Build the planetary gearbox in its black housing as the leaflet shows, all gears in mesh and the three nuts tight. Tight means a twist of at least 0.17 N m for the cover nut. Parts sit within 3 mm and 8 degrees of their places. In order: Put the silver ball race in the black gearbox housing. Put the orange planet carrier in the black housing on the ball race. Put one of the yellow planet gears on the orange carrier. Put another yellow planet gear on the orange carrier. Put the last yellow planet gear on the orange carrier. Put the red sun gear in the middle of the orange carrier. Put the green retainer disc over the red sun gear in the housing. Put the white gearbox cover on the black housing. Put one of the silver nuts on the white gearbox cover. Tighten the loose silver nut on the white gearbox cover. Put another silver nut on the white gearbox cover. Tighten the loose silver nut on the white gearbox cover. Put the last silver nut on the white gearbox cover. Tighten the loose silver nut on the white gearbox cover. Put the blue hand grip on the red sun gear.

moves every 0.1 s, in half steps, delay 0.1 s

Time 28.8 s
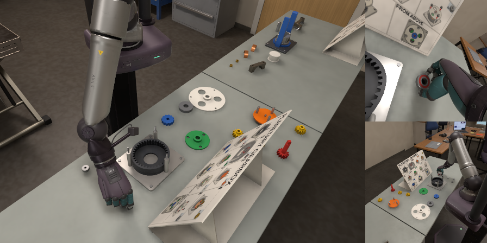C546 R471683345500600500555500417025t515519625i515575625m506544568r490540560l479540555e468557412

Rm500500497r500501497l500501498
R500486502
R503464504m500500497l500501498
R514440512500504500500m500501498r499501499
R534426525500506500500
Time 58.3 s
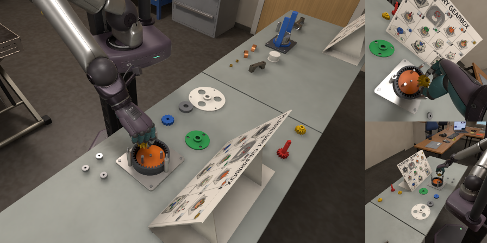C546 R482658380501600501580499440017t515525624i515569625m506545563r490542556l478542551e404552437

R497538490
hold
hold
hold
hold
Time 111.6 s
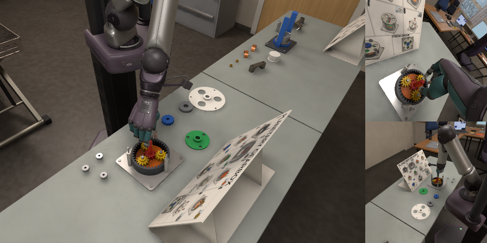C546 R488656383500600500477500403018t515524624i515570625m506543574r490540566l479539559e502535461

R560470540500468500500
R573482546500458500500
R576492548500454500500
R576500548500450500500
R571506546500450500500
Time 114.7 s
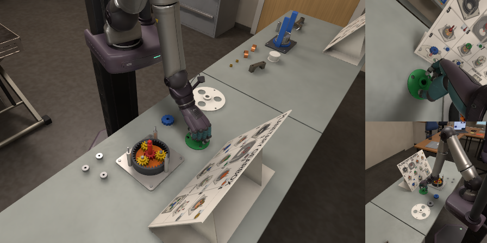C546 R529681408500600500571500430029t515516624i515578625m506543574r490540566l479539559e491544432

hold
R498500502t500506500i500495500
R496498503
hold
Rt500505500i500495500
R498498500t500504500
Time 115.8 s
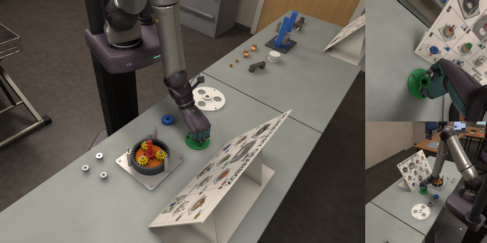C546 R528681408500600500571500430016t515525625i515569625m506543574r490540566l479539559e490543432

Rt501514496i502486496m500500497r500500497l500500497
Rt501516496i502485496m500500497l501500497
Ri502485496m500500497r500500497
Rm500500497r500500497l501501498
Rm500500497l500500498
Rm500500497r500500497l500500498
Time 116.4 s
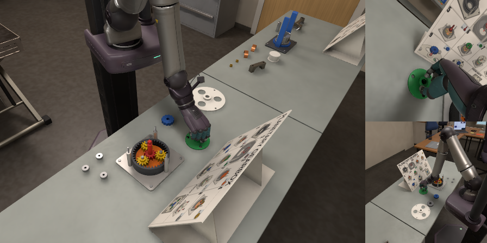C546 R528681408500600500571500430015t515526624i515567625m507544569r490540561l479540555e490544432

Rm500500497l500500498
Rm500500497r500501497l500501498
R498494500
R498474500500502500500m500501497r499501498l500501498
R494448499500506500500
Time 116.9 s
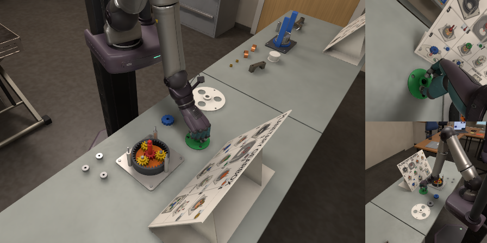C546 R528681408500600500571500430015t515526624i515567625m507544565r491541558l479541552e490543432

R482424490500518500500
R469410482500530500500r500501499l500501499
R454410472500540500500
R441416466500546500500
R432428461502548500500
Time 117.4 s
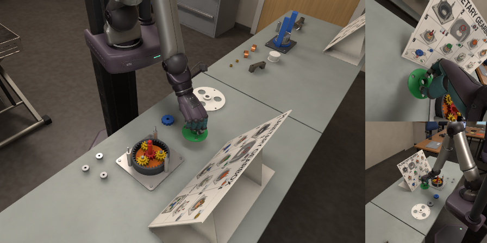C546 R523665404500600500558500418015t515526624i515567625m507545563r490542556l478542551e485532445

R427438458500550500500
R427448456500550500500
R425456456500550500500
R421462455500550500500
R416464451500550500500
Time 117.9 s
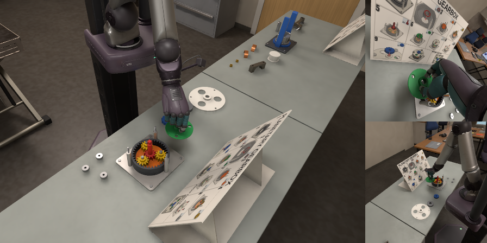C546 R509654396500600500526500403015t515526624i515567625m507545563r490542556l478542551e483525461

R412468448500548500500
R409474446500546500500
R416488451500538502500
R430502460500528502500
R452520475500518502500
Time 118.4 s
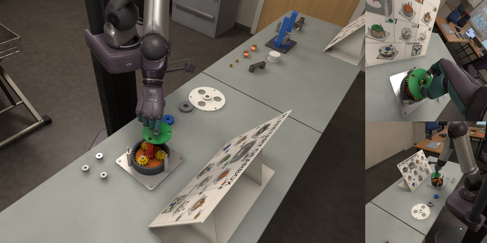C546 R491649385501600501494501400015t515526624i515567625m507545563r490542556l478542551e491527467

R474530486
R489526494498504500500
R496514499
hold
hold
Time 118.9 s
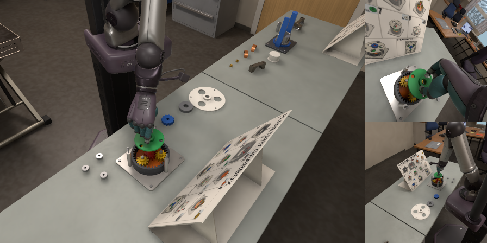C546 R487653382500600501488501401015t515526624i515567625m507545563r490542556l478542551e491529460

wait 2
R500502502
R501504504498498498500
R501506504
R498506502
R498506500
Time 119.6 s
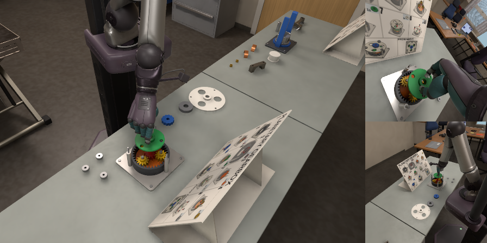C546 R487654383501600500489500401015t515526624i515567625m507545563r490542556l478542551e489528458

R498508500
R498510500
R498510500
R498512500
R498512500
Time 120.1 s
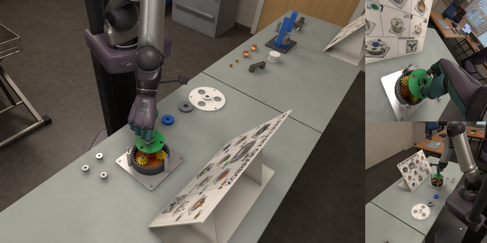C546 R487656383501600499489499401015t515526624i515567625m507545563r490542556l478542551e489529456

R498514502
R498514502
R498514502
R498514502
R498514502
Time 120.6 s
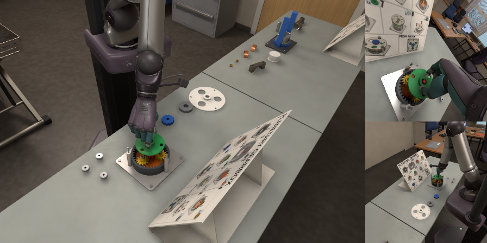C546 R487659383501600499489499401015t515526624i515567625m507545563r490542556l478542551e488530453

R498514502
R498514502
R498514500
R498512500
R498512500
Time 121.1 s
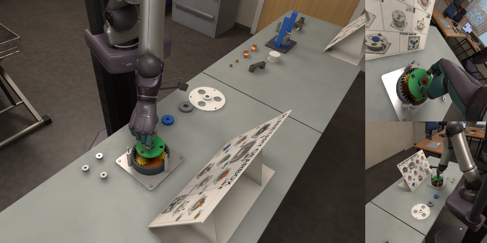C546 R487662383501600499489500401015t515526624i515567625m507545563r490542556l478542551e488531449

R496510503
hold
R498504502
hold
R498500500
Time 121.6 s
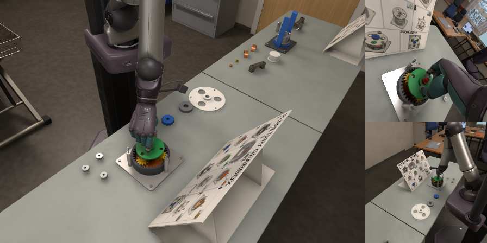C546 R487664383501600499489499401015t515526624i515567625m507545563r490542556l478542551e488532447

hold
hold
hold
R498500500
R498504498
R498506498
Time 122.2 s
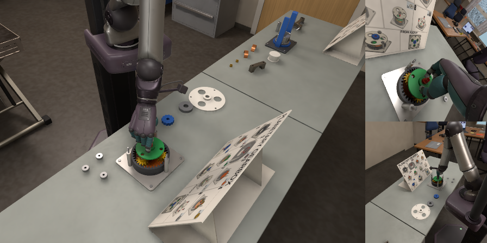C546 R487665383501600499489499401015t515526624i515567625m507545563r490542556l478542551e488533447

R498508498
R498508500
R498510500
R498510500
R498510500
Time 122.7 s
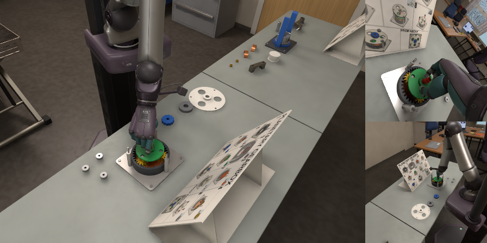C546 R487667383501600499489500401015t515526624i515567625m507545563r490542556l478542551e488534445

hold
hold
R498502500
hold
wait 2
Rt502515496i502487497r500501500
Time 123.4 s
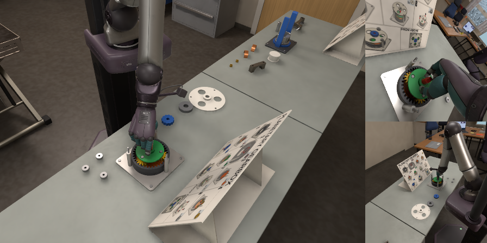C546 R487668382501600499489500401015t515526624i515567625m507545562r490542556l478542551e488534443

Rt501507499i501494499
Rt500499500i500501500r500499500
Rt500498500i500502500r500499500
Rt500496500i500504500
Rt500494500i500507500m500499503r500499502l500499502
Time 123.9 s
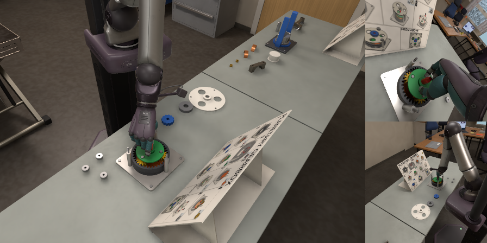C546 R487668382501600499489500401019t515523625i515569625m507545562r490542556l478542550e488535443

Rt500494500i500505500m500499505r500499503l500499503
Rm500497508r500499507l501498506
Rm499500510l501499503
Rm499501509l500500502
Rt499500500m500502507r500500502l500500502
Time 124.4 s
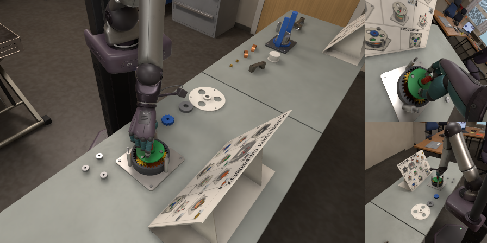C546 R487668382501600499489500401026t515517624i515575625m506543573r490540563l479540556e488535443

Rm500501503r500500502
Rt500501500m500500499r500500502
Rt500501500l500500502
Rm500500498r500500501
R498494502m500500498
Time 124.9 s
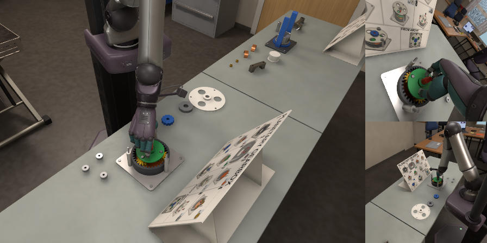C546 R487668382501600499489500401027t515518624i515575625m506544576r490540565l478540558e488535443

R498474502m500500499l501499501
R498452502
R499430504
R503420508500496500500
R515426518500490500500
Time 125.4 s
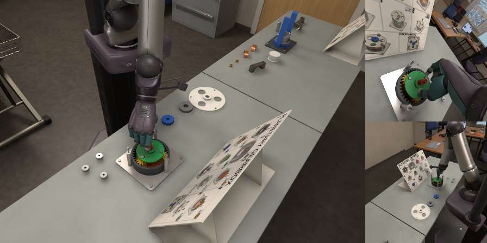C546 R487660383501600499489499401026t515518625i515575625m506544574r490540566l479539560e488531450

R531440532500482500500
R552458551500474500500
R568470567500464500500
R578480578500458500500
R577488584500454500500
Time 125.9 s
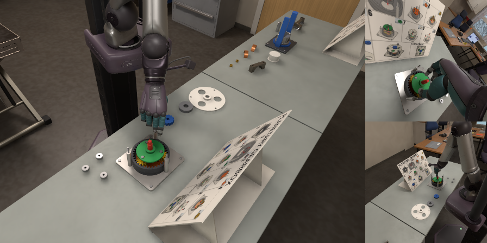C546 R496650392501600499506499400026t515518625i515575625m506544574r490540566l479539560e486525466

R573494584500452500500
R568498581502450500500
R562502578502450500500
R558504577500450500500
R554506579500450498500
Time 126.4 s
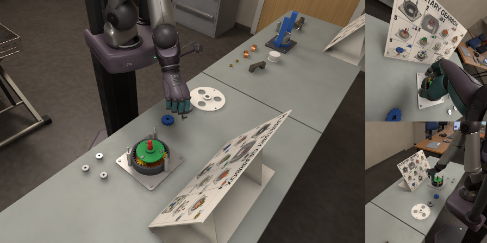C546 R511649408500600500540500408026t515518625i515575625m506544574r490540566l479539560e477521471

R552506577500450498500
R548508578502452498500
R547510576502452500500
R545512576502450500500
R543516577500450500500
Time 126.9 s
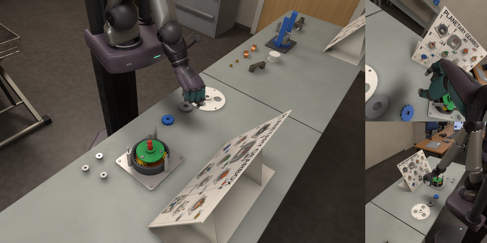C546 R522651424500600500569500428026t515518625i515575625m506544574r490540566l479539560e472520468

R543520577500450498500
R542524579500450498500
R542526581502450500500
R538528583502450500500
R537530586502452500500
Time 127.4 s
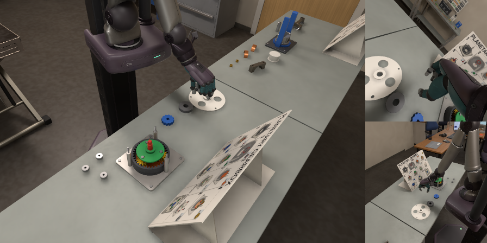C546 R531656440500600500590500457026t515518625i515575625m506544574r490540566l479539560e474522462

R535534590502452500500
R534542596500452500500
R534550596500452500500
R529558587500458498500
R520564570502464498500
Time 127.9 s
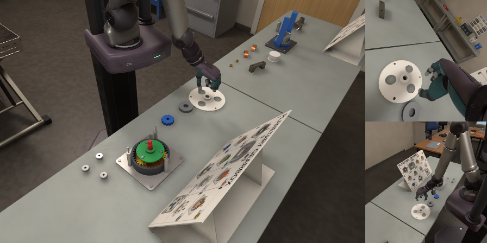C546 R539664459499600500599501490026t515518625i515575625m506544574r490540566l479539560e485527456

R511564549502474500500
R505556532500480500500
R502536516
R499518508
hold
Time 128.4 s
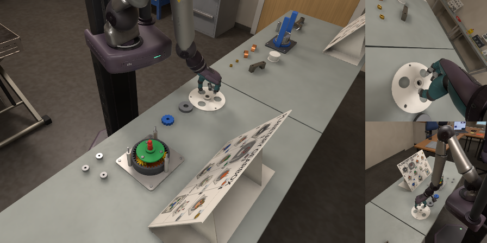C546 R542675467499600500600501506026t515518625i515575625m506544574r490540566l479539560e500537450

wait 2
Ri500501500
Rt500496501i500506501
Rt500487501i499516501
Rt500477500i500523500
Rt500475498i500523498
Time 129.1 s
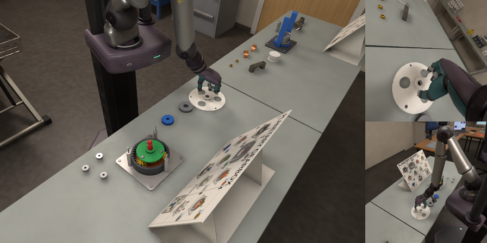C546 R542676467500600500600500507041t515510626i515587627m506544574r490540566l479539560e501538450

hold
Rt500492498
hold
hold
R496508501t500506501i500493501
R496516501t500511501i500488501
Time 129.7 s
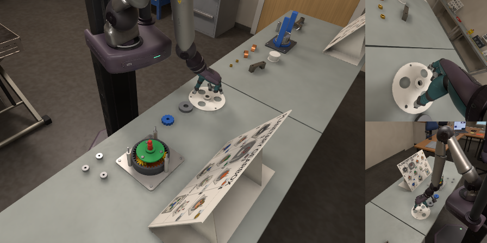C546 R542676467500600500600500507070t515488623i515603624m506544574r490540566l479539560e501538450

R496526501t500513501i500489500
R496530501t500511497i500494498
R496532501t500511491i500492488
R496532501t501513483i501488482
R496528503i501491485
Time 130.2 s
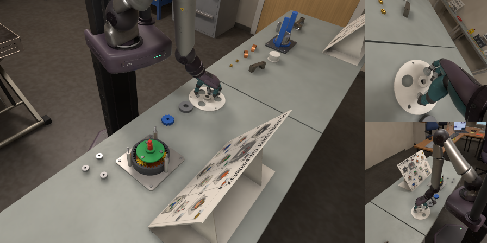C546 R542682467500600500600500507040t515509619i515583619m506544574r490540566l479539560e506543448

R498522502i501498493
R498516500t499502499i499500501
R498510500t500507498i501494498m500500497r500500498l500500498
Rt500502500i500498499m500500499r499500500l500500499
Rt501506498i501494497m500500498r500500498l500501498
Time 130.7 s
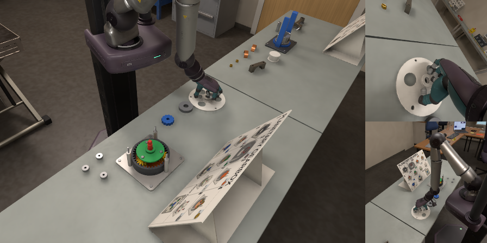C546 R542686468500600500600500507025t516519607i516575607m506544573r490540565l479539559e510548446

R498500500t500497500i500503501m500500502r500500501l500500501
hold
Ri499504501
hold
Rt501505500i501495500
R498498500i501495500
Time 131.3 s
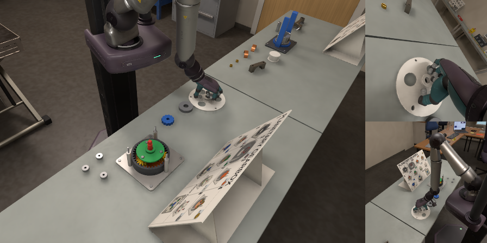C546 R542686468500600500600500507028t516517607i516577608m506544575r490540566l479539559e510548446

R498496500i501495500
Rt500502500i500495500
Ri500495500
Ri500501500
Rt500501499i501497499m500500499
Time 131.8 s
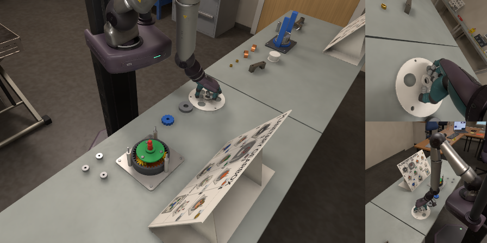C546 R542686468500600500600500507019t517522607i517569608m506544575r490540566l479539559e510548446

Rt501504500i501495500
Ri500498500
Rt500504499i500498499r500500499
Rt500507497i500494497m500500497r500500497l500500498
Rt501510496i502490496l501500497
Ri502490496m500500497r500500497
Rm500500497r500500497l501501497
Rm500500497r500500497
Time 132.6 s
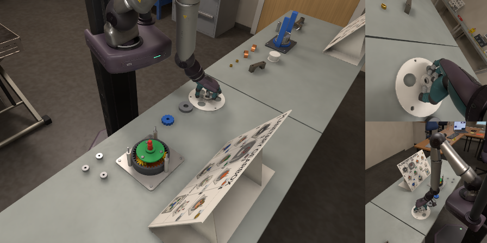C546 R542686468500600500600500507018t517524607i517569608m506544571r490540563l479539557e510548446

Rm500500497r500500497l500500498
Rm500500497r500500497l500500498
hold
Rm500500497r500501498l500501498
R498488500
